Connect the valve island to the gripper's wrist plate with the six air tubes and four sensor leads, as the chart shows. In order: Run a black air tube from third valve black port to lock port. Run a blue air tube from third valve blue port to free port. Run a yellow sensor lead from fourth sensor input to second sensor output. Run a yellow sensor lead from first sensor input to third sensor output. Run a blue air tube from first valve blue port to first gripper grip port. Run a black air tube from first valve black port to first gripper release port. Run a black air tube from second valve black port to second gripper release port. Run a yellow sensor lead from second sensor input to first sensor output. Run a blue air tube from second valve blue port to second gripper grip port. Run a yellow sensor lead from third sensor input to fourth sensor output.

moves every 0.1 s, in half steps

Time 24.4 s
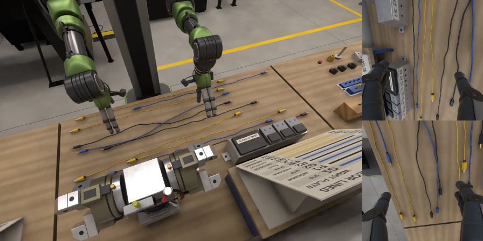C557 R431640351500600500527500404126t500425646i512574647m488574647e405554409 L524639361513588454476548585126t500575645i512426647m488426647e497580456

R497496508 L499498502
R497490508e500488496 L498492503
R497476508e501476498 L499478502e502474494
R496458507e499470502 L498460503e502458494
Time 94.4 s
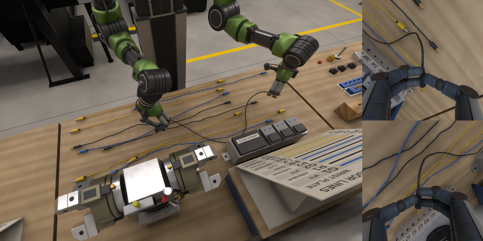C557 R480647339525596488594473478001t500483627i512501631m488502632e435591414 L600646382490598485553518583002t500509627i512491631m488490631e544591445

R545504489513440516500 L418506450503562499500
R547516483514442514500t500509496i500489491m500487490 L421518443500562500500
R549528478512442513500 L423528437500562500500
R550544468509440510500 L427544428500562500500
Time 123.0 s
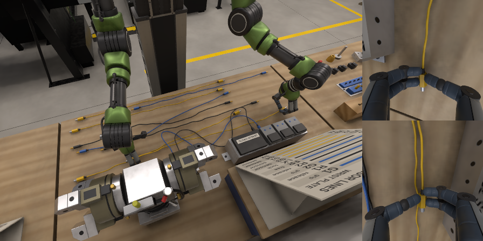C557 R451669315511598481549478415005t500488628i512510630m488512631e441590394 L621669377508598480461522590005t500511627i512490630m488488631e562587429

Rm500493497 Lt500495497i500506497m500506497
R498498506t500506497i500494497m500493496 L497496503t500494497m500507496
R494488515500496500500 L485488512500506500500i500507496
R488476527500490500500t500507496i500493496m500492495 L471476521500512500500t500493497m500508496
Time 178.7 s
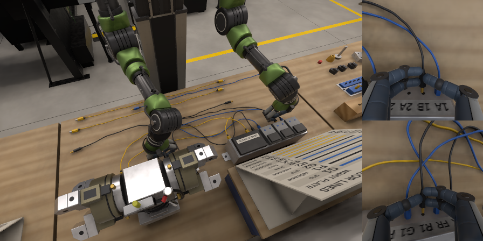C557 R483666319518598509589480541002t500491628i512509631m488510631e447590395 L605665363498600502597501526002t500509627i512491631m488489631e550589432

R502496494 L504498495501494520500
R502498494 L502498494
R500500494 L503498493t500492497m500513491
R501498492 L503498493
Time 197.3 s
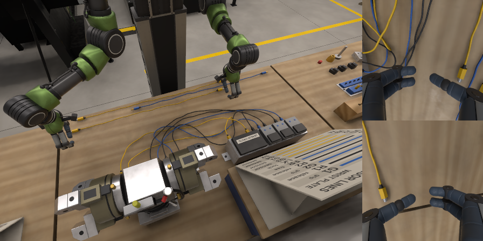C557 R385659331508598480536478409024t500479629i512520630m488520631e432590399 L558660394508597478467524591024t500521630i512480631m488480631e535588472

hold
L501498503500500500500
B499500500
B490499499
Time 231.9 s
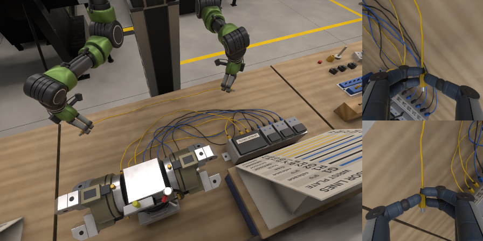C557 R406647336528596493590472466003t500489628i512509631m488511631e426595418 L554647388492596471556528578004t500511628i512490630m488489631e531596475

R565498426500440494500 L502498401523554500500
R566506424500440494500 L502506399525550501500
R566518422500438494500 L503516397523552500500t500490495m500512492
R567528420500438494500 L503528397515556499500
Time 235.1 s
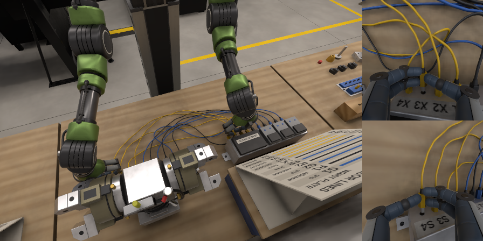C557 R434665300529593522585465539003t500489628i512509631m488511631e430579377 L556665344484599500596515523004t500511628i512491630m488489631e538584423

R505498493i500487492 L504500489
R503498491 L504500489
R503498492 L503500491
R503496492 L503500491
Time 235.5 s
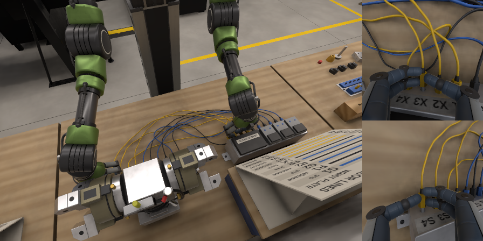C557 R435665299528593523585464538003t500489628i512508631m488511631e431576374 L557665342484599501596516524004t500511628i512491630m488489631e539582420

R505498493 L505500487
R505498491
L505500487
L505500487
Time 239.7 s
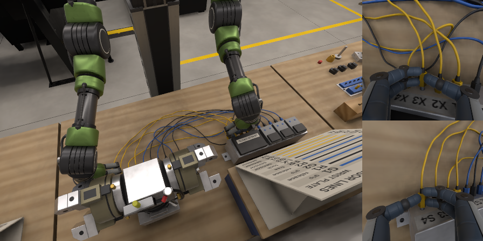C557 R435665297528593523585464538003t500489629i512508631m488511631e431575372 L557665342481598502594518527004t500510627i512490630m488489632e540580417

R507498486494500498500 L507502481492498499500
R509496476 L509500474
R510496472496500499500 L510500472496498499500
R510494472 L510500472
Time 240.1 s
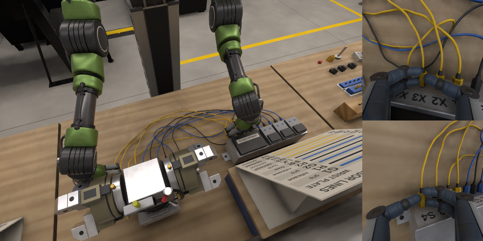C557 R436665296529593521585464539003t500489629i512508631m488511631e431572369 L558665340481598499594518528004t500510627i512490630m488489632e540579416

L509500474
Rt500515488i500488492m500486491 L507500481498500499500
R507496481
hold
hold
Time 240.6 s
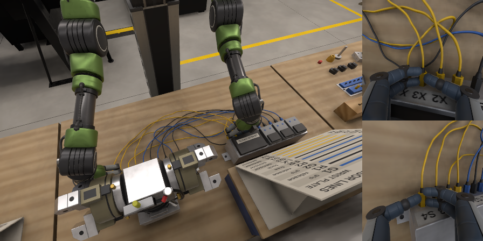C557 R436665296529593521585464539003t500489628i512509630m488511632e431571368 L558665339481598499594518528004t500510627i512490630m488489632e540578414

hold
R506496489 L503502491
R503496499 L500502500
R501498503 L498502506
R500498506t500512492i500490494m500489493 L497502508t500489493i500509495m500511493
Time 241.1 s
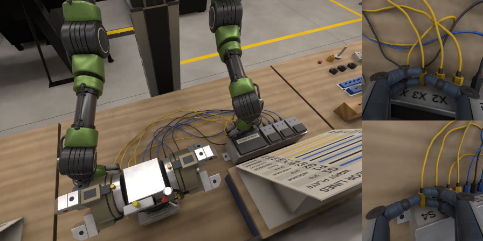C557 R436665296529593521585464539003t500489628i512509630m488511632e431574370 L558665340481598498594518528004t500510627i512490630m488489632e540580416

R501496504t500504498i500496498m500496498 Lt500496498i500503499m500504498
R501496503t500499500i500501500m500501500 Lt500501500i500499500m500499500
Rt500498500i500502500m500502500 Lt500502500i500498500m500498500
Rt500496500i500504500m500504500 Lt500504500i500496500m500496500
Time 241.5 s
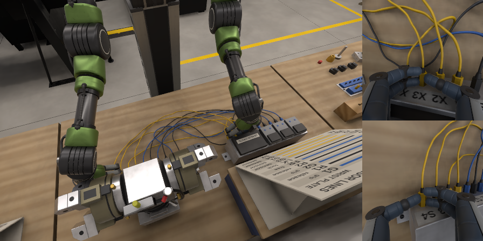C557 R436665296529593521585465539005t500488628i512510631m488512632e431575372 L558665340481598498594518528005t500511627i512490630m488488632e540581418

R502488505t500495500i500505500m500505500 L498492506t500504500i500496500m500496500
R499476508m500504500 L498480510t500505501i500496500m500495500
R493464521498502499500t500489501i500512500m500510499 L502466524500498500500t500515502i500488500m500485499
R485456535497504501500t500487501i500514500m500512499 L511456540500496500500t500515502i500486500m500486499
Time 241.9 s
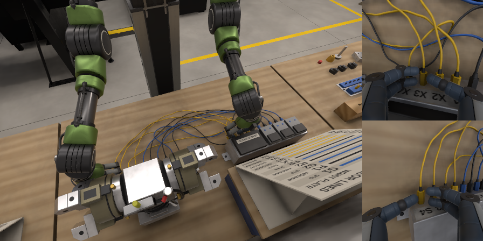C557 R435662296529593520585465539017t500482629i512516631m488518632e431577375 L557663341482598498594518528018t500518628i512484630m488482632e539582420

R476452549497508501500 L528452565499492502500t500511501
R469452557497512501500 L547454583499488502500t500505501m500496500
R461458562497516503500 L568458601499484504500
R455462565499520504500t500499500 L583464611497482503500
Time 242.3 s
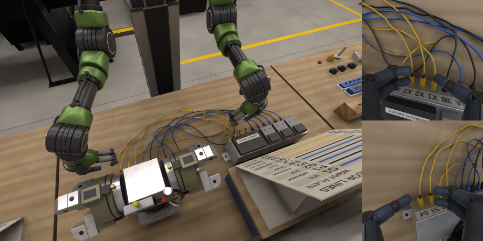C557 R430654305530594516588466534039t500472629i512527631m488528631e429586388 L564655354481598496592519534039t500529629i512473631m488472631e540589434

R453468566499522504500 L594470617497480503500
R454474564499522504500 L598474616497480501500
R452478563496524505500 L599476614499478502500
R452480561496524505500 L599480614499478502500
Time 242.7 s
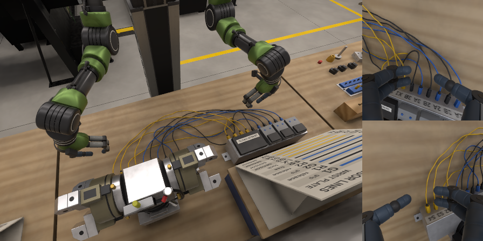C557 R422649316529595510593469522039t500471629i512528631m488528631e427591401 L581650374480598492587522545040t500529630i512472631m488472631e541593449

R453484560496524505500 L601482615497478501500
R454486558498524506500 L604484614497478501500
R453486560498524506500 L604486614497478501500
R454488556498522506500 L601488609498478499500
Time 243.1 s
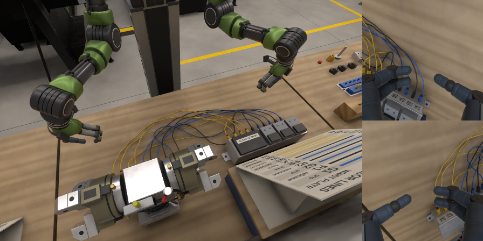C557 R413646326527596503596473509039t500471629i512528631m488528631e426594411 L599647394479597487580524555040t500529630i512472631m488472631e542595458

R462490548499518504500 L586490593498482499500
R470492536499514504500 L566494571500486500500
R480496525499510504500 L543496547500490500500
R488498517499508502500 L528498529
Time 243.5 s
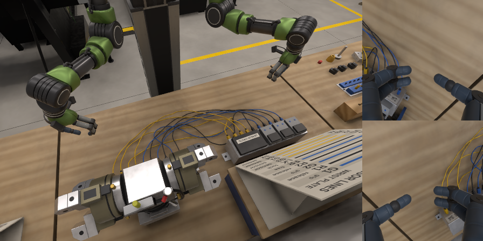C557 R407645333525597500597475500039t500471629i512528631m488528631e426595417 L612645407480597484574526563040t500529630i512472631m488472631e543595460

R493498508 L514498516
L505498508
hold
R499500502
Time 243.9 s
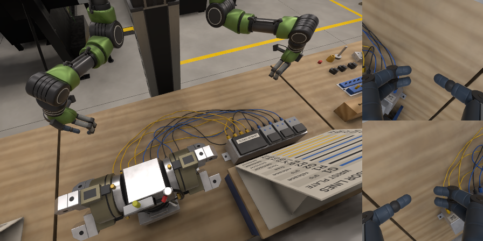C557 R407645334525597499597475498039t500471629i512528631m488528631e426595418 L613645409481597484573525563040t500529630i512472631m488472631e544595460

hold
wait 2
L484494490501502498500t500492500i500508500m500509500
L466490477503504497500t500488500i500512500m500512500
L442492454504508495500t500496500i500503500m500503500
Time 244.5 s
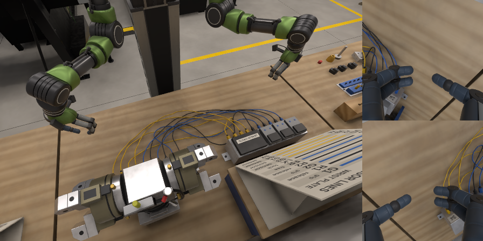C557 R407645334525597499597475498039t500471629i512528631m488528631e426595418 L611645407481597485574524563028t500523630i512478631m488478631e543595460

L426498435505512493500t500495497i500504498m500504498
L415506423505514491500t500497500i500503500m500504500
L413510418507514492500t500494498i500505499m500505498
L414514414505514491500t500490495i500508497m500508497
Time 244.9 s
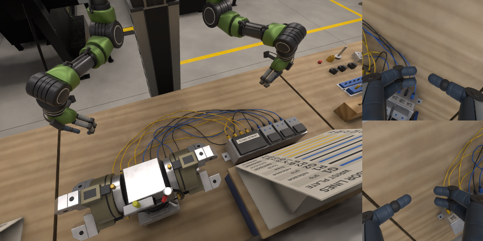C557 R407645334525597499597475498039t500471629i512528631m488528631e426595418 L598645395485598490580518558018t500518629i512482630m488483630e540595459

L417516413505514493500t500499501i500502501m500501500
L416518414505514493500t500498500i500502500m500503500
L417518413505514493500t500504504i500498502m500498502
L418518415505514491500i500499501
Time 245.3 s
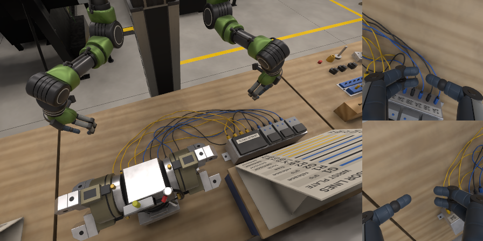C557 R407645333525597499597475498039t500471629i512528631m488528631e426595418 L583649379490599495585511551012t500514628i512485630m488486630e540594452

L419520413503512491500
L420522414503512492500
L420522414503514492500
L421524412503514492500
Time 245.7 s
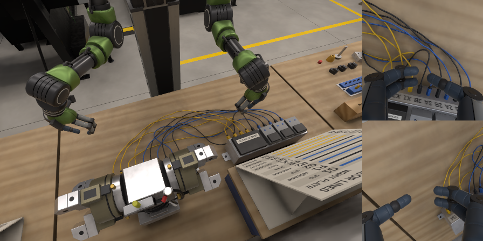C557 R406645333525597499597475498039t500471629i512528631m488528631e426595418 L569652363495600498589505545015t500516630i512485631m488485630e538592441

L421524412503514491500
L424528411503512492500
L427530414503512492500
L442532426502510494500
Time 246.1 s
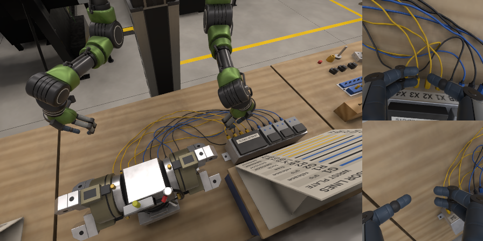C557 R406645333525597499597475498039t500471629i512528631m488528631e426595418 L556658347501600501593499537015t500516630i512485631m488485630e535585425

L458530440502508494500
L477530462
L490530480498502499500
L500526494
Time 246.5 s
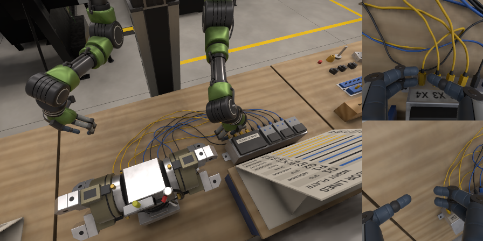C557 R406645333525597499597475498039t500471629i512528631m488528631e426595418 L550664339504600502594496534015t500516630i512485631m488485630e532577412

L502520501
hold
hold
Lt500501500
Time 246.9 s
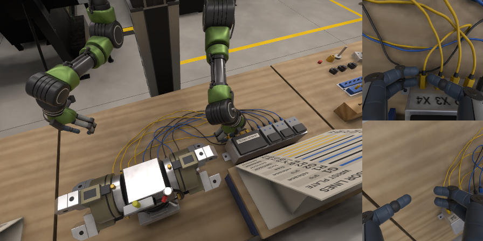C557 R406645334525597499597475498039t500471629i512528631m488528631e426595418 L550666338504600502594496534014t500516629i512485631m488485630e532576410

hold
Li500505500m500505500
hold
Li500505500m500505500
Li500505500m500505500
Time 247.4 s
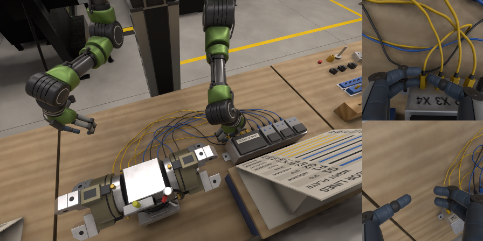C557 R406645333525597499597475498039t500471629i512528631m488528631e426595418 L550666338504600502594496534010t500516629i512489631m488489631e532576410

Li500505500m500499500
Li500505500m500499500
Lt500498500i500502499m500503499
Lt500497499m500504498
Li500501498m500505498
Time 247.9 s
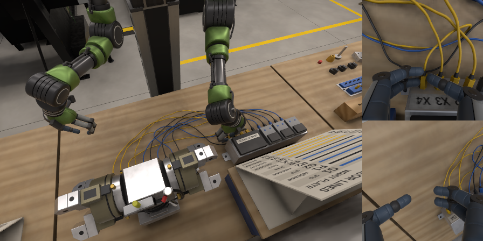C557 R406645333525597499597475498039t500471629i512528631m488528631e426595418 L550666338504600502594496534007t500515629i512493630m488489631e532576411

hold
Lm500504499
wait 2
L504498499502500501500
L504498495502502501500
L505496491
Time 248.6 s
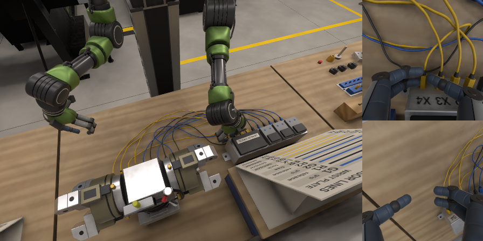C557 R406645334525597499597475498039t500471629i512528631m488528631e426595418 L550666338503600503594496533007t500515628i512493630m488490631e532575409

L506496489
L508496490
L508496490t500497498i500502499m500504498
L505496491500500500500t500496498i500503499
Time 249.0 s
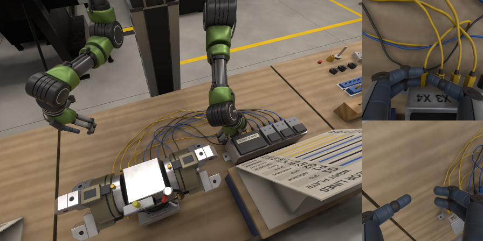C557 R406645334525597499597475498039t500471629i512528631m488528631e426595418 L550666337503600503594496533006t500514628i512493630m488490631e532573407

L506496489m500505498
Li500504498m500506497
Lt500496498
Lt500495498i500505498
Lm500507497
Lt500494497m500507496
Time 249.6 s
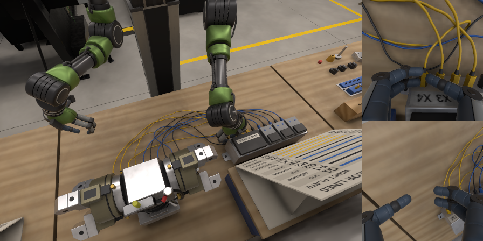C557 R406645334525597499597475498039t500471629i512528631m488528631e426595418 L550666337503600504594496533005t500514628i512493630m488490631e532571406

Li500506497
L503496497t500494497m500508496
L501498503t500493496m500508495
L500498506
L499498508t500494497m500507496
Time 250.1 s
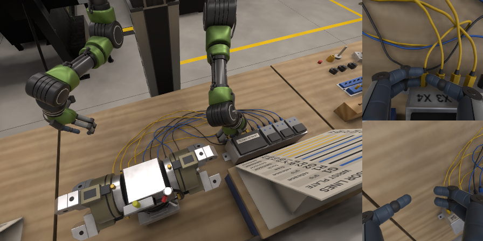C557 R406645333525597499597475498039t500471629i512528631m488528631e426595418 L550666337503600503594496533005t500513627i512493630m488490631e532573407

Lt500498499i500502499m500502499
Lt500501500i500499500m500499500
Lt500502500i500498500m500498500
L501498504t500504500i500496500m500496500
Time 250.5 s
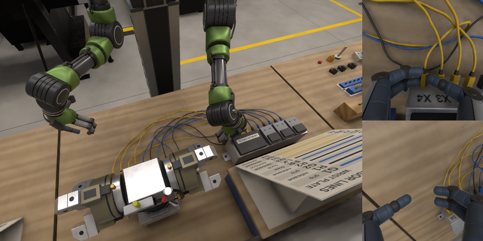C557 R406645333525597499597475498039t500471629i512528631m488528631e426595418 L550666337503600503594496533007t500515628i512492630m488489631e532574409

L501488504
L502476507t500504500i500496500m500496500
L505464521499498502500t500512501i500485500m500487500
L512458538499496504500t500512502i500483501m500486500
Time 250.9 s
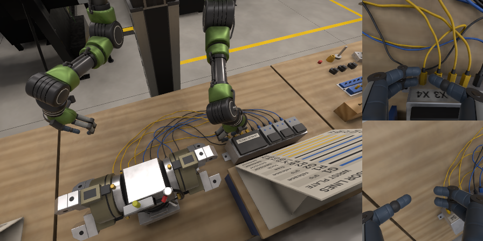C557 R406645333525597499597475498039t500471629i512528631m488528631e426595418 L550663338503600503594496533019t500520628i512486630m488484631e532577412

L529454561498494506500t500508502
L546454580497490508500t500503501
L567458597497486509500t500501500i500497500
L581462606494484511500
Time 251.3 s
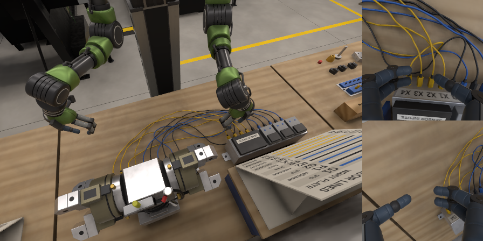C557 R406645334525597499597475498039t500471629i512528631m488528631e426595418 L557655351499600501592501538039t500529630i512473631m488472631e535587429

L592468612493482512500
L595472613493482512500
L598476612493482512500
L599480610494480511500
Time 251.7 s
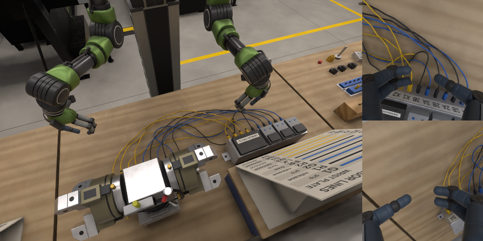C557 R407645334525597499597475498039t500471629i512528631m488528631e426595418 L573650370491599496587510548040t500529629i512472631m488472631e539593447

L601482609494480511500
L601484609492480510500
L601486609492482510500
L598488605492482510500
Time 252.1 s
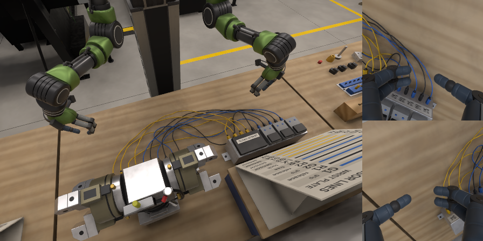C557 R407645334525597499597475498039t500471629i512528631m488528631e426595418 L591647389484598490580519557040t500529629i512472631m488472631e540595457

L583490587493484508500
L563492567495488507500
L543494545497492503500
L528496529
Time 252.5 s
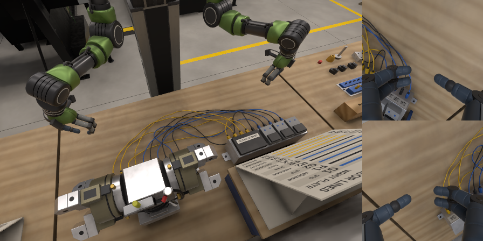C557 R407645334525597499597475498039t500471629i512528631m488528631e426595418 L603645401480597484574525563040t500529629i512472631m488472631e541595461

L514498516
L504498508500498500500
hold
hold
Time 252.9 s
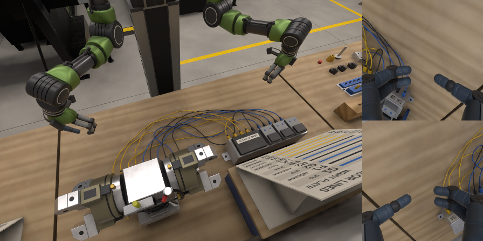C557 R407645334525597499597475498039t500471629i512528631m488528631e426595418 L605645403481597484573525564040t500529629i512472631m488472631e541595461

hold
hold
hold
hold
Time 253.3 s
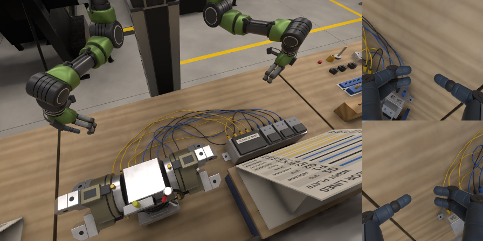C557 R407645334525597499597475498039t500471629i512528631m488528631e426595418 L605645403481597484573525564040t500529629i512472631m488472631e541595461

hold
hold
hold
hold
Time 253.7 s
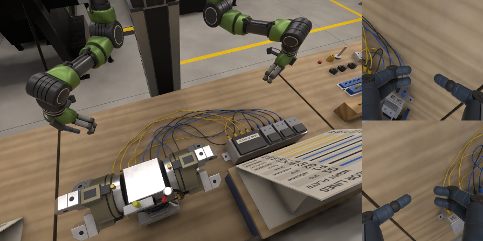C557 R407645334525597499597475498039t500471629i512528631m488528631e426595418 L605645403481597484573525564040t500529629i512472631m488472631e541595461

done
